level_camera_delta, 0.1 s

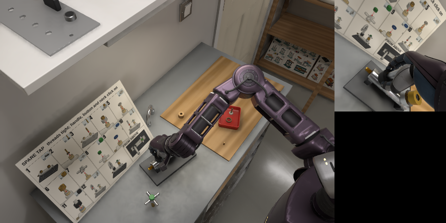R -40 870 466, 0 100 -1, -70 1 71, 27, tips 13 19 104, 20 58 105, 5 59 105, -8 33 50, -18 33 45. Base. Camera 965, -1 79 61, 100 1 0

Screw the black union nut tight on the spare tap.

R500500500501557499485t503528490i498486496m500485494r500500499l500501498 B500500500
